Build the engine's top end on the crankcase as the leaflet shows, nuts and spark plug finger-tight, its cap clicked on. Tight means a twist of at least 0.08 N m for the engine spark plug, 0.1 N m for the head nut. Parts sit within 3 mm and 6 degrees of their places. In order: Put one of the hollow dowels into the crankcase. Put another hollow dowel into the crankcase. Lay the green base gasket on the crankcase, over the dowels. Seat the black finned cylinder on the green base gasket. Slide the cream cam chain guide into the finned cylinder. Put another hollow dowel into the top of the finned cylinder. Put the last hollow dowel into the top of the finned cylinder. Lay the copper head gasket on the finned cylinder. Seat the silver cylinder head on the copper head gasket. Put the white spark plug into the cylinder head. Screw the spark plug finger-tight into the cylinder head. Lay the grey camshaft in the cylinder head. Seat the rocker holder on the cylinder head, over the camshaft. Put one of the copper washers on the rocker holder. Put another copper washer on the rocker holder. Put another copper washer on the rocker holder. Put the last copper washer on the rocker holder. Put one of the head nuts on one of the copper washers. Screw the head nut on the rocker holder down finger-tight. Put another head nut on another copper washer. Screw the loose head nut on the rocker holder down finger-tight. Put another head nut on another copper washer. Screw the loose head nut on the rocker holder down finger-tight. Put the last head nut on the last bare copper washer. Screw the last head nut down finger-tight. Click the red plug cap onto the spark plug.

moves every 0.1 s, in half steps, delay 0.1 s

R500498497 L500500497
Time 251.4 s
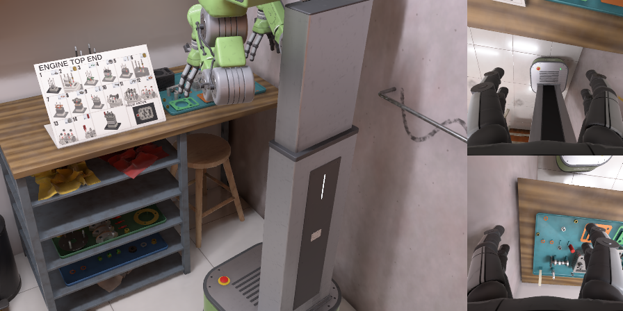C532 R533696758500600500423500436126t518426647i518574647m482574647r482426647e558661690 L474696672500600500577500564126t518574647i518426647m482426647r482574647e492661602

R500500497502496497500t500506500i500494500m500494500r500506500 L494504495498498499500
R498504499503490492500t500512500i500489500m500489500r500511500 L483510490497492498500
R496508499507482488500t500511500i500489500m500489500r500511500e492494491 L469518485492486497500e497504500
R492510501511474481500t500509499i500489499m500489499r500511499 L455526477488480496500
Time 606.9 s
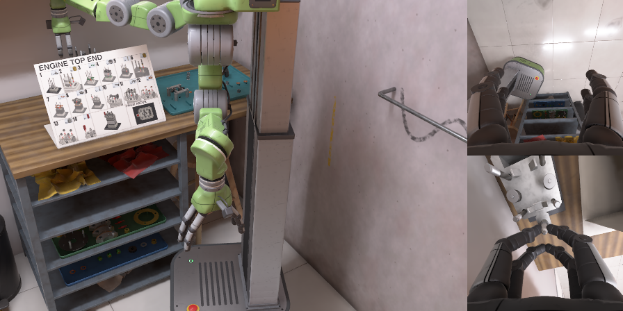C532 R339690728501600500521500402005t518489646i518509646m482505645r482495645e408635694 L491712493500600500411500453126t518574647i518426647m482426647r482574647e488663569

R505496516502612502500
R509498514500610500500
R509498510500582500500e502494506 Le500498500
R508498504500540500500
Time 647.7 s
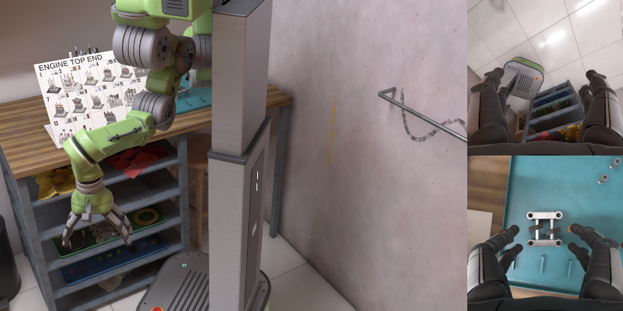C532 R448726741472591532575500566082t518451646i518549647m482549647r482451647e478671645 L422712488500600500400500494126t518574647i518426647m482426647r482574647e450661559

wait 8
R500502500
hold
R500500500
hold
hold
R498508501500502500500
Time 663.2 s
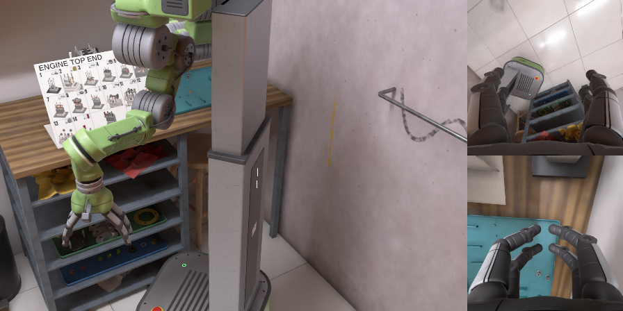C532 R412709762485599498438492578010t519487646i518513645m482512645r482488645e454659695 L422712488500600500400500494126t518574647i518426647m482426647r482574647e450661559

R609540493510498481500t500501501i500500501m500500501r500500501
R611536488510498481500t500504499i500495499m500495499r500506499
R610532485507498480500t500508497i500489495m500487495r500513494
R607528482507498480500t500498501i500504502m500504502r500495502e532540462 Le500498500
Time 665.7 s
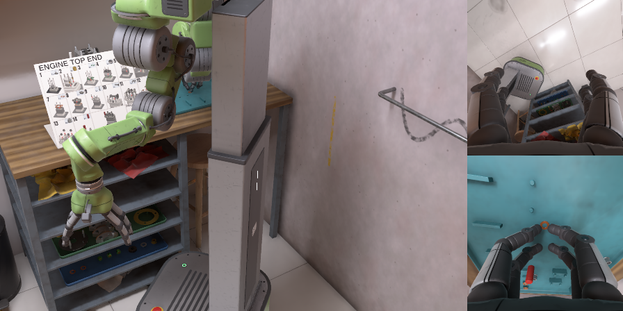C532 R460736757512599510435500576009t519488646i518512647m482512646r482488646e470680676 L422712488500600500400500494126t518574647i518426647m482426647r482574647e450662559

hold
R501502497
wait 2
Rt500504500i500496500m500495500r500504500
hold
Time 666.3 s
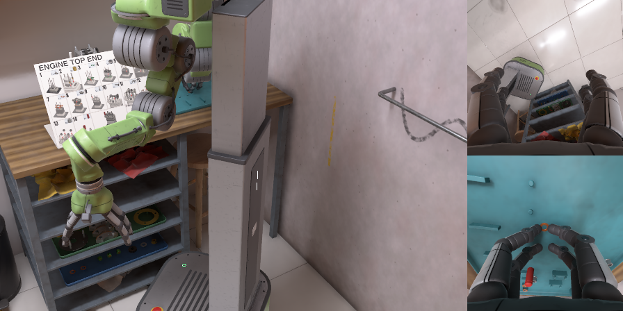C532 R460737757512599510435500576008t519488646i518512646m482512646r482488646e470680676 L422712488500600500400500494126t518574647i518426647m482426647r482574647e450662559

Rt500504500i500495500r500504500
Rt500504500i500495500m500495500r500505500
R501498497t500502500i500498500m500496500
R501492497t500501499m500499499r500501499
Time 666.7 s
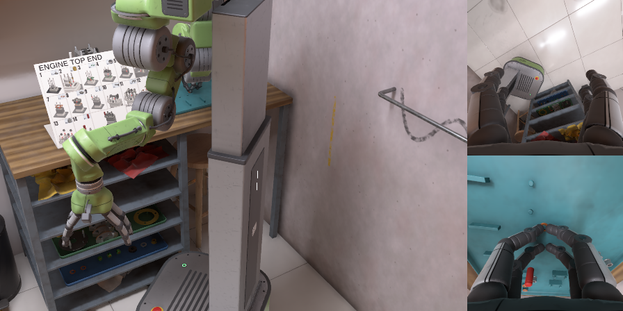C532 R460737757511599510435500576001t519491647i518508647m482508647r482492646e471680676 L422712488500600500400500494126t518574647i518426647m482426647r482574647e450662559

R500484500t500504498i500493497m500495497r500505497
R500476500t500507496i500488494m500490494r500510494
R502478499t500509496i500486493m500488494r500512494
hold
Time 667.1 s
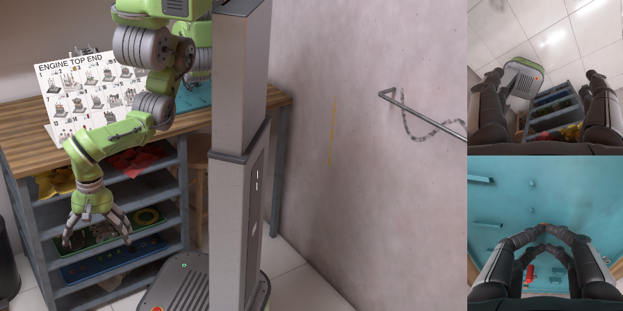C532 R460735757512599510435500576001t519491646i518508647m482506646r482493646e470680676 L422712488500600500400500494126t518574647i518426647m482426647r482574647e450662559

hold
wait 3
R499498498
hold
R500498500
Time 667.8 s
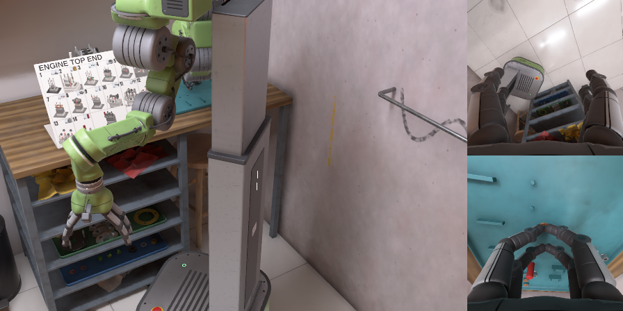C532 R460733757512599510435500576001t518491647i518508647m482505645r482494645e470679676 L422712488500600500400500494126t518574647i518426647m482426647r482574647e450662559

hold
hold
hold
R487492501502498499500
R474484504502494499500
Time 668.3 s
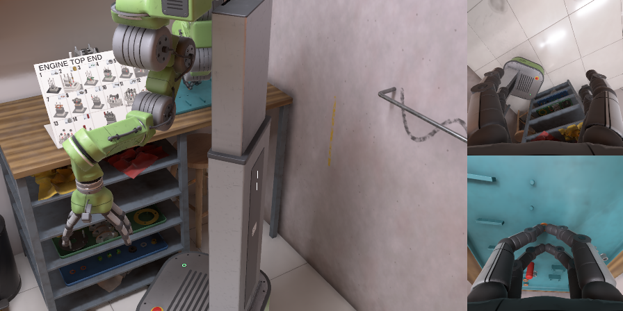C532 R460733757512599510435500576001t518491647i518508647m482505645r482494645e470679676 L422712488500600500400500494126t518574647i518426647m482426647r482574647e450662559

R457476506503488501500
R444470505504484500500
R427462505504480500500
R413454504505476502500
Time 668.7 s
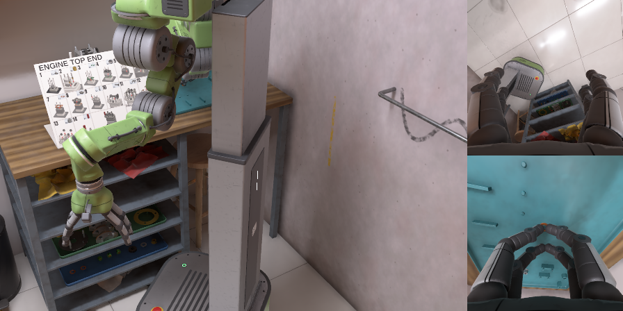C532 R451729759511599513429498570001t518491647i518508647m482505645r482494645e467678678 L422712488500600500400500494126t518574647i518426647m482426647r482574647e450662559

R402446502507472502500
R396444498509470501500
R396440494510472498500
R398438491512472497500
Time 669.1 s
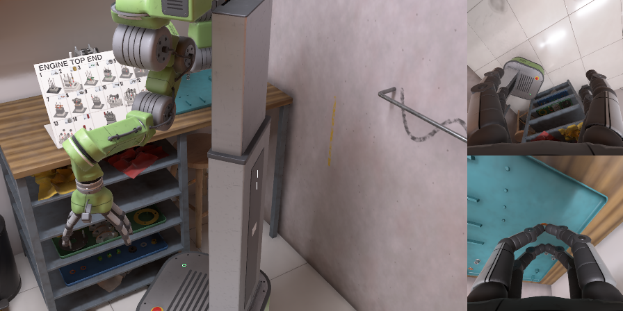C532 R431719760508598520417495555001t518491646i518508647m482505645r482494645e460674680 L422712488500600500400500494126t518574647i518426647m482426647r482574647e450662559

R398434493513474495500
R400432492515474494500
R401430494517476493500
R403430495518478491500
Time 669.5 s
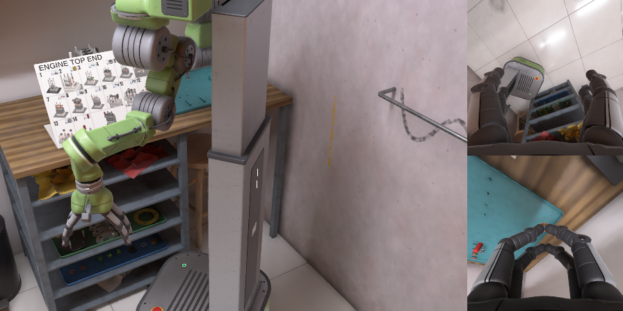C532 R409705759507595531407494537001t518491646i518508647m482505645r482494645e450668681 L422712488500600500400500494126t518574647i518426647m482426647r482574647e450662559

R403428495520478490500
R403430493520478490500
R401434488519480493500
R399438479517480495500
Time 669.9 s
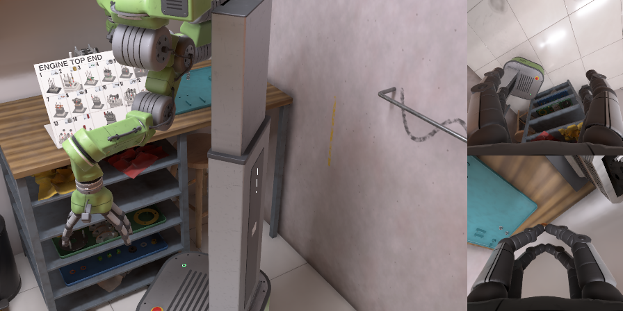C532 R388690758508589544402498521000t518492646i518508647m482505645r482494645e437661682 L422712488500600500400500494126t518574647i518426647m482426647r482574647e450662559

R398444471514480497500
R398450465512480497500
R399456456510478498500
R403466450507478502500
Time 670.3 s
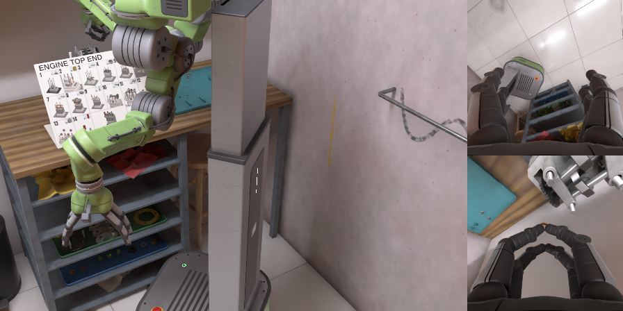C532 R365678753504584554400500507000t518492646i518508647m482505645r482494645e424652680 L422712488500600500400500494126t518574647i518426647m482426647r482574647e450662559

R418490455501480502500
R437514467492484501500
R467522487478490500500
R490516502468496500500
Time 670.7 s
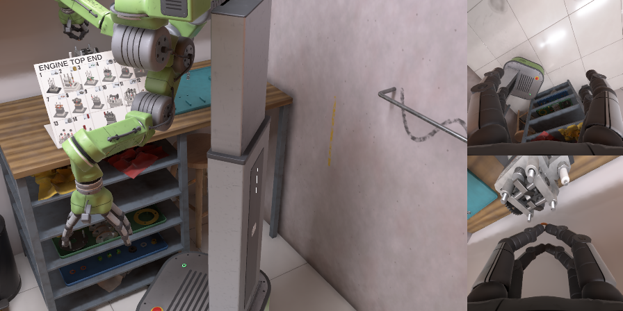C532 R347676744497584554400501493000t518491646i518508647m482505645r482494645e415645677 L421712488500600500400500494126t518574647i518426647m482426647r482574647e450662559

R504510509470500501500
R505506507478500500500
hold
hold
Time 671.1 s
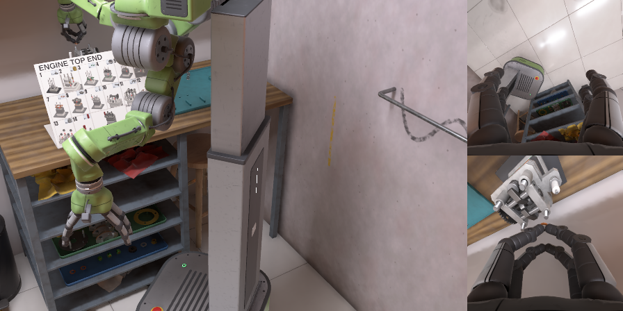C532 R345679745497593537400500491000t518491646i518508647m482505645r482494645e413637683 L422712488500600500400500494126t518574647i518426647m482426647r482574647e450662559

hold
hold
hold
hold
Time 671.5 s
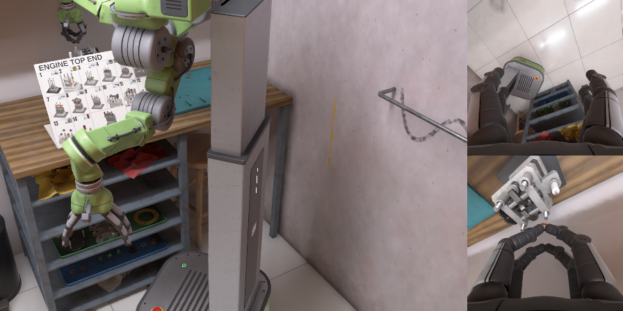C532 R345679745497593536400500491000t518491646i518508647m482505645r482494645e413636684 L422712488500600500400500494126t518574647i518426647m482426647r482574647e450662559

hold
R504498500
hold
R504498499
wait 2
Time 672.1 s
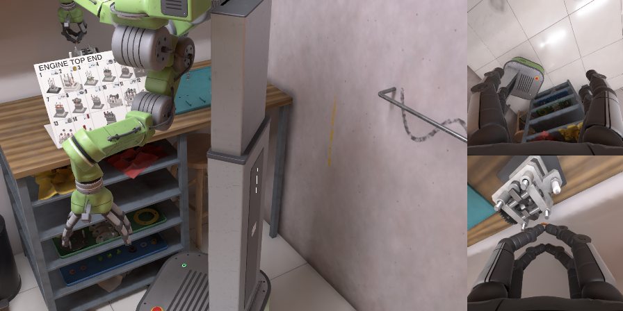C532 R346679745497593536400500491000t518491646i518508647m482505645r482494645e413636684 L422712488500600500400500494126t518574647i518426647m482426647r482574647e450662559

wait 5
R501498491
R499500486500498500500e496510495 Le500498500
R496504484
R497506488500498500500
R499506492
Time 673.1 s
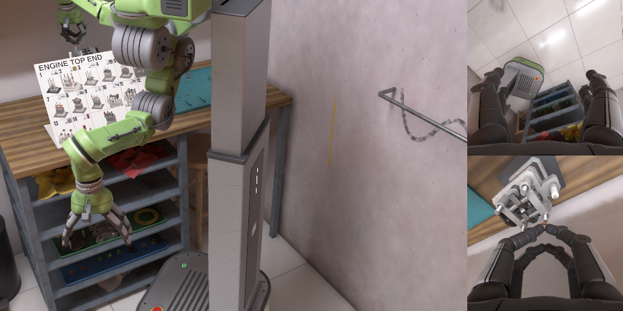C532 R345680743497593536400500490000t518491646i518508647m482505645r482494645e413638683 L422712488500600500400500494126t518574647i518426647m482426647r482574647e450661559

R502506495
R504508499
R502508499
R502506499
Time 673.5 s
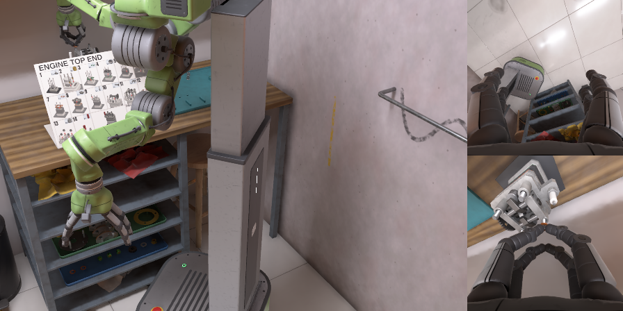C532 R345682742496593536401500490000t518491646i518508647m482505645r482494645e413639682 L422712488500600500400500494126t518574647i518426647m482426647r482574647e450662559

hold
hold
hold
hold
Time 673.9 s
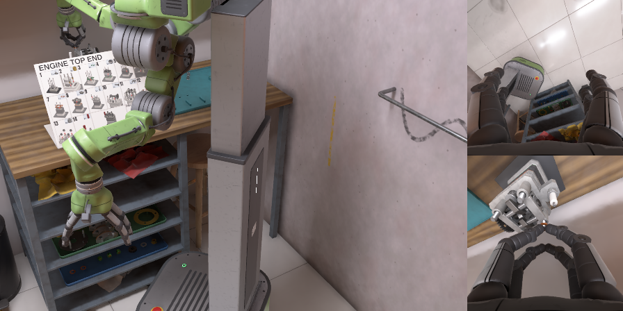C532 R345683742496593536401500490000t518491646i518508647m482505645r482494645e413639682 L422712488500600500400500494126t518574647i518426647m482426647r482574647e450661559

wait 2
Rt500508496i500488494m500491496r500509496
Rt500503498i500495497m500497499r500503499
Rt500498500i500502499m500505501r500496501
Rt500496500i500505500m500507501r500493501
Rt500495501i500506501r500494501
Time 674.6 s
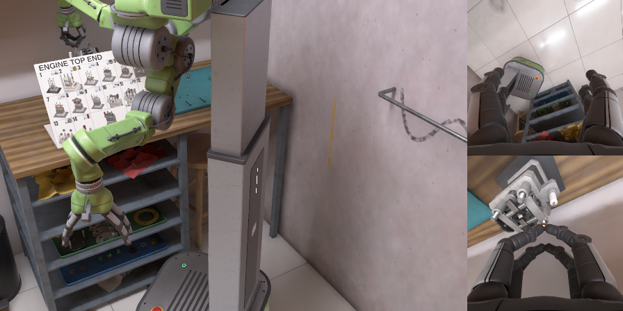C532 R345683742496593536401500490001t518491646i518508646m482507646r482493646e413639682 L422712488500600500400500494126t518574647i518426647m482426647r482574647e450662559

Ri500504501
Rt500499500
Rm500501500
R504494499
R508486499
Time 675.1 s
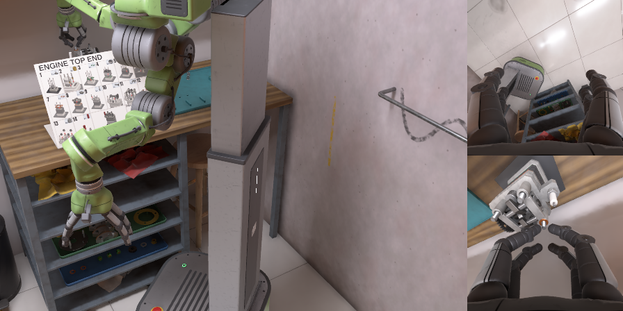C532 R345683742496593536401500490010t518487647i518513647m482512646r482487646e413639682 L422712488500600500400500494126t518574647i518426647m482426647r482574647e450662559

R520482501
R533486502
R540490504
R538496504
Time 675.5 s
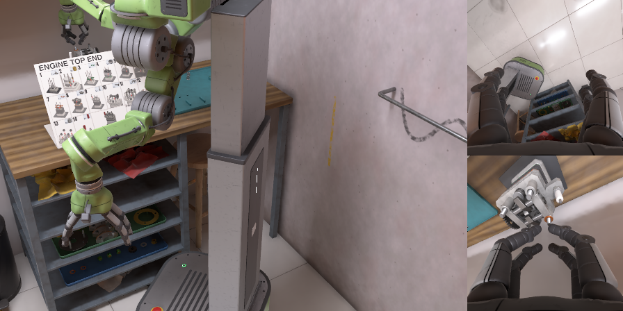C532 R348680742496593536401500490010t518487646i518513647m482513646r482487646e415641682 L421712488500600500400500494126t518574647i518426647m482426647r482574647e450662559

R527498502
hold
R504498499
hold
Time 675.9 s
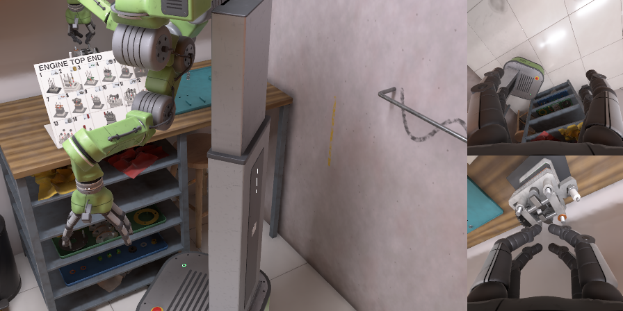C532 R354679743496593536401500490010t518487646i518513647m482513646r482487646e419644682 L422712488500600500400500494126t518574647i518426647m482426647r482574647e450661559

hold
R516500502500496496500
R533500506502494488500
R550500512503492481500
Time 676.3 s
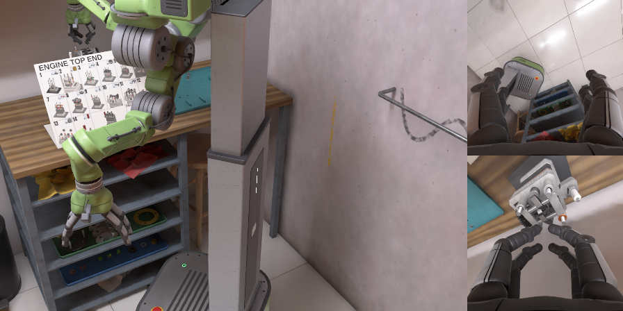C532 R354680743497593536401501489010t518487646i518513647m482513646r482487646e419644682 L421712488500600500400500494126t518574647i518426647m482426647r482574647e450662559

R566500519505490474500
R584502527503488471500
R599504532502486467500
R609510543496488469500
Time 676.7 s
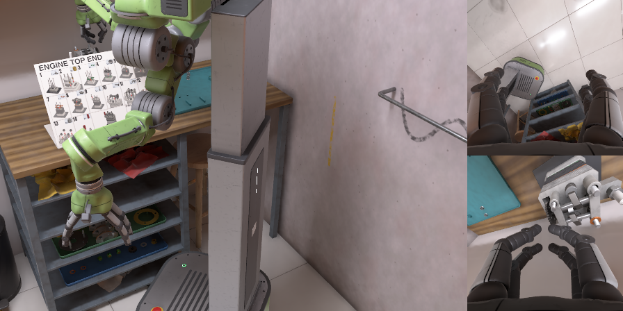C532 R368680747510592539403518482010t518487646i518513647m482513646r482487646e423647682 L422712488500600500400500494126t518574647i518426647m482426647r482574647e450662559

R612516550493492471500
R611524557489494478500
R607530559485496484500e538520537 Le500498500
R605534560484500491500
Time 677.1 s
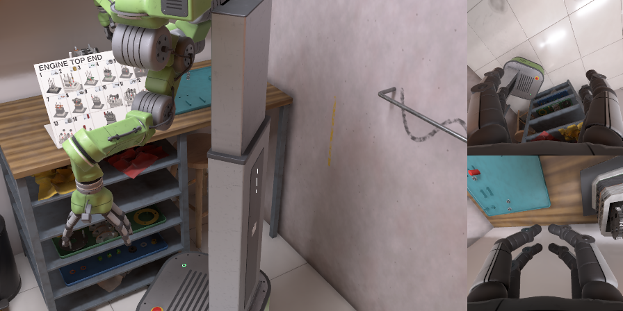C532 R391683757525590536410535473010t518487646i518513647m482513646r482487646e431651687 L422712488500600500400500494126t518574647i518426647m482426647r482574647e450661559

R604536558483502496500
R607540554483502500500
R609540552483502505500
R609540547485504506500
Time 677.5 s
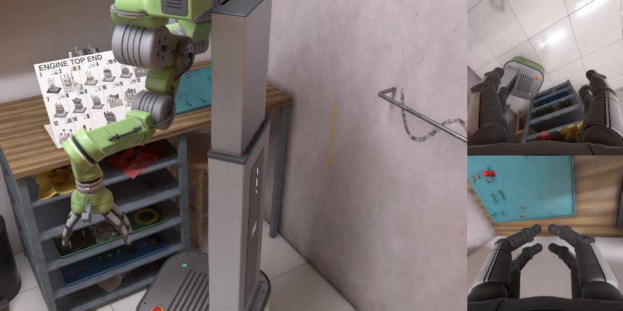C532 R413692770528593524411534469010t518487646i518513647m482513646r482487646e441654695 L422712488500600500400500494126t518574647i518426647m482426647r482574647e450661559

R609538543486506508500
R612538540487506511500
R615536536490506513500
R619536528490508513500
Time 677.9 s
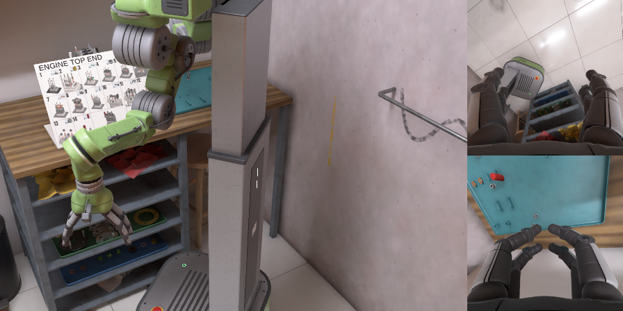C532 R437701780522597512408525469010t518487646i518513647m482513646r482487646e453655703 L422712488500600500400500494126t518574647i518426647m482426647r482574647e450661559

R619536524492508512500
R619534518494508513500
R621532512496508512500
R623532505496508512500
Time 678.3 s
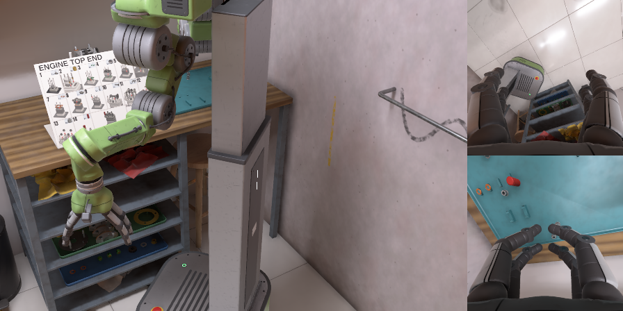C532 R461709785514599504405514473010t518487646i518513647m482513646r482487646e467657707 L422712489500600500400500494126t518574647i518426647m482426647r482574647e450661559

R622532499496508512500
R620532494498508512500
R618534488499506509500e561520495 Le500498500
R606534484500506506500
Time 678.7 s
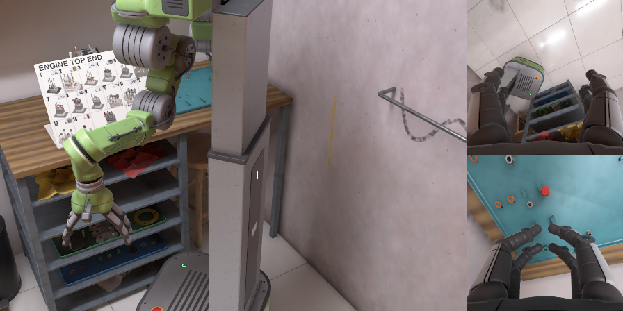C532 R487716786504600501403504478010t518487646i518513647m482513646r482487646e481659708 L422712488500600500400500494126t518574647i518426647m482426647r482574647e450661559

R588532483500504504500
R562534484499502503500
R538536487
R519536493502502499500
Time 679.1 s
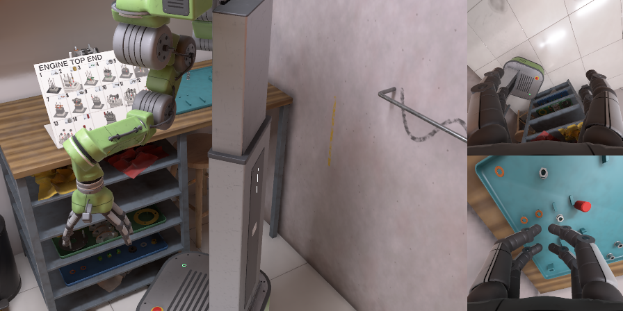C532 R506724783500600499402500481010t518487646i518513647m482513646r482487646e490662707 L422712488500600500400500494126t518574647i518426647m482426647r482574647e450661559

R505534496
R499524498
R499516498
hold
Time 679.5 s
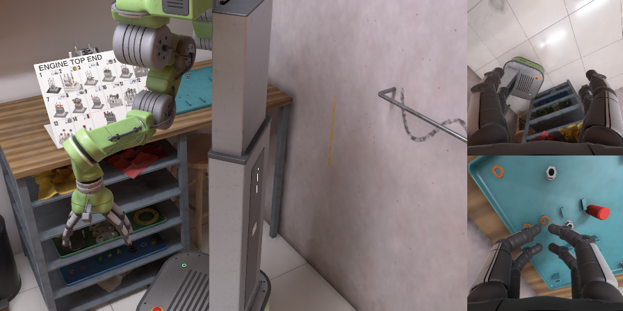C532 R508731782500600500402500482010t518487646i518513647m482513646r482487646e491664707 L422712488500600500400500494126t518574647i518426647m482426647r482574647e450661559

hold
R499498498
hold
hold
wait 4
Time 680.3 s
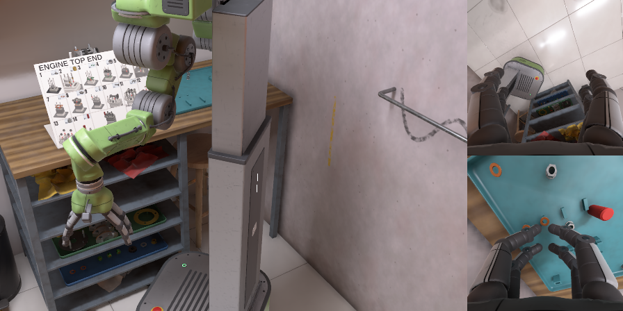C532 R508732782500600500402500482010t518487646i518513647m482513646r482487646e491664707 L422712488500600500400500494126t518574647i518426647m482426647r482574647e450661559

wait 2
R499498496
hold
R497498497
hold
R499498498
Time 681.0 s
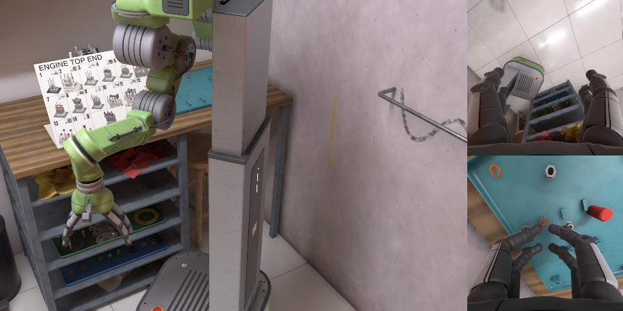C532 R507732782500600500402500482010t518487646i518513647m482513646r482487646e491664707 L422712488500600500400500494126t518574647i518426647m482426647r482574647e450661559

R501500497
R502508495
R503516490
R503516490
R500512496
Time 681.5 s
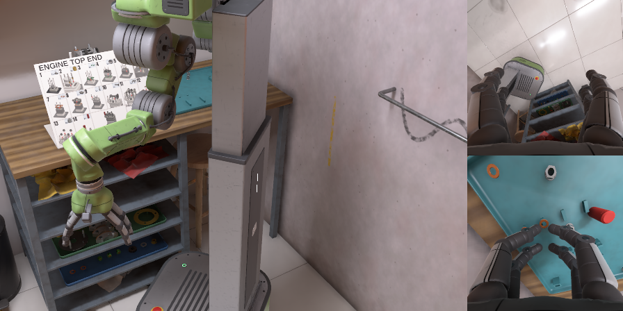C532 R508734781500600500402500482010t518487646i518513647m482513646r482487646e491665706 L422712488500600500400500494126t518574647i518426647m482426647r482574647e450661559

hold
hold
hold
hold
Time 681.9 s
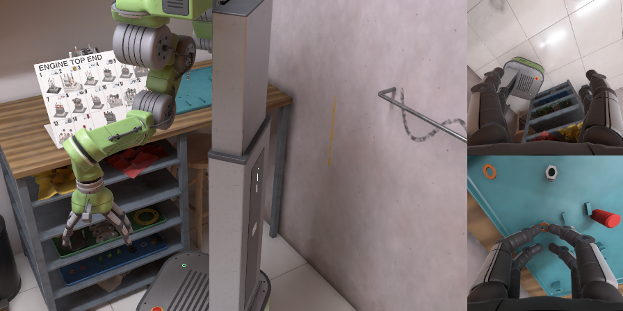C532 R508736781500600500402500482010t518487646i518513647m482513646r482487646e491666706 L422712488500600500400500494126t518574647i518426647m482426647r482574647e450661559

Rt500505500i500495500m500495500r500505500
hold
Rt500505500i500494500r500505500
Rt500505500i500494500m500495500r500505500
Rt500501500i500498500m500499500r500501500
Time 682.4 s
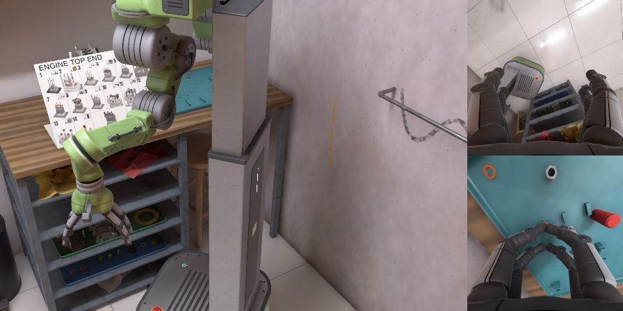C532 R508736781500600500402500482001t518492647i518509647m482508646r482492647e491666706 L422712488500600500400500494126t518574647i518426647m482426647r482574647e450661559

Rt500504498i500493497m500495498r500505498
R501496497t500507496i500488494m500491495r500510495
R501490497t500509495i500486492m500488493r500512493
R499480498m500489494r500511494
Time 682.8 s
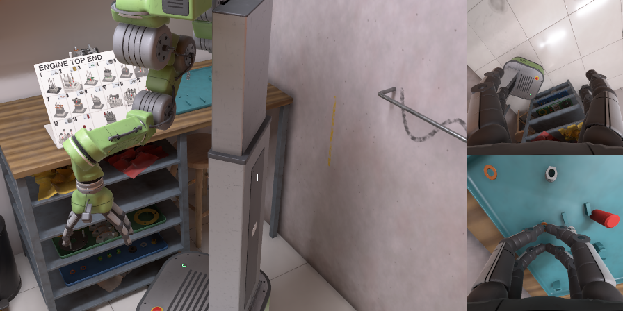C532 R508736781500600500402500482000t519492647i518508647m482506646r482494646e491666706 L422712488500600500400500494126t518574647i518426647m482426647r482574647e450661559

R499476498i500486493
R501478497
hold
hold
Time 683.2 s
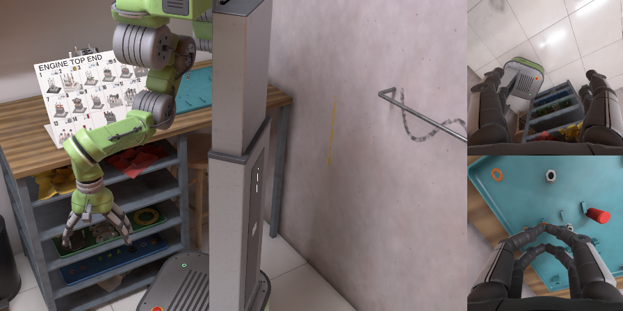C532 R508732781500600500402500482001t519491647i518508647m482506645r482494645e491665705 L422712488500600500400500494126t518574647i518426647m482426647r482574647e450661559

hold
hold
R485494500500496500500
R468490502501492502500
R449486501499490503500
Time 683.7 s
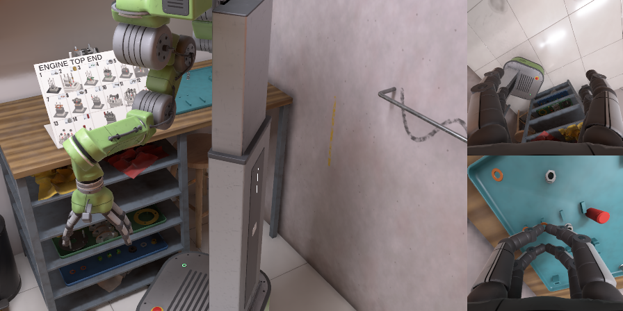C532 R507731781500600500402500481001t519492647i518508647m482506645r482494645e491665705 L422712488500600500400500494126t518574647i518426647m482426647r482574647e450661559

R433482499499486503500
R413476498499480503500
R399472495499476503500
R389468490499474503500
